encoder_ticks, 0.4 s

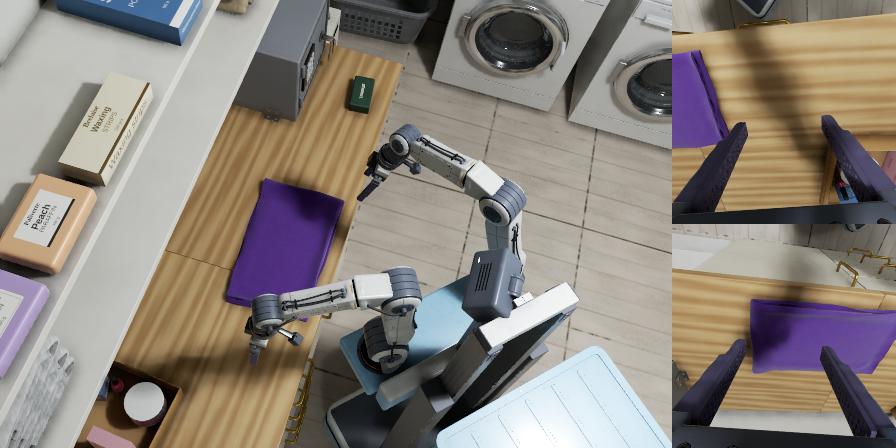R joints -21 11 90 13 64 -29, 686 25 1080, 17 27 -95, -73 68 7, 80. L joints 71 -3 105 2 74 -27, 396 495 1082, 6 6 -100, -71 70 0, 80. Torso joints 619. Camera -146 737 2822, 38 -29 -88, -48 -87 8
1804,2178,3073,2190,2776,1720,80,2858,2016,3239,2076,2886,1746,80,619

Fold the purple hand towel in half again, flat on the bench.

1805,2178,3072,2187,2777,1721,80,2860,2016,3240,2073,2887,1744,80,619
